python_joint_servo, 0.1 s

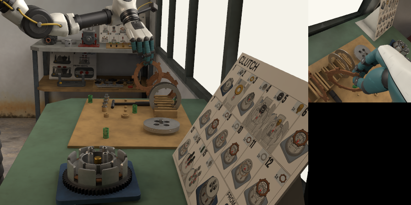R joints 47 -7 55 -46 -96 93, 607 -282 974, 14 -6 -99, -5 -100 5, 0, tips 15 40 124, 23 52 126, 6 53 125, -10 42 56, -22 41 51. Torso joints 406. Base. Camera 57 -1351 1175, 46 84 -28, 88 -47 4
arm.servo_j([0.817, -0.121, 0.952, -0.799, -1.682, 1.624])
arm.gripper.move(0.000)
arm.move_thumb(0.015, 0.040, 0.124)
arm.move_index(0.023, 0.052, 0.126)
arm.move_middle(0.006, 0.053, 0.125)
arm.move_ring(-0.010, 0.042, 0.056)
arm.move_little(-0.022, 0.041, 0.051)
torso.move(0.406)
base.move(0.000, 0.000, 0.000)

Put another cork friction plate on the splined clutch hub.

arm.servo_j([0.782, -0.091, 1.056, -0.743, -1.728, 1.317])
arm.move_thumb(0.017, 0.056, 0.117)
arm.move_index(0.021, 0.043, 0.122)
arm.move_middle(0.005, 0.044, 0.121)
arm.move_ring(-0.010, 0.044, 0.055)
arm.move_little(-0.022, 0.042, 0.050)
